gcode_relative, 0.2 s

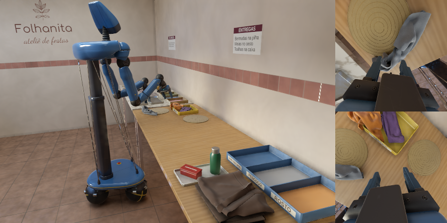R 526 -215 209, 43 3 -90, 48 -85 20, 66. L 452 85 123, 7 -2 -100, -88 -47 -5, 53. Base. Camera -744 -2126 720, 53 80 -28, 83 -56 -4

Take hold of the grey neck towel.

T1 G91 G1 X-22.8 Y-19.5 Z0.7 A2.2 B0.3 C-6.2 S66.9
T2 G91 G1 X-3.9 Y-17.1 Z-8.3 A0.8 B1.1 C-5.2 S56.5
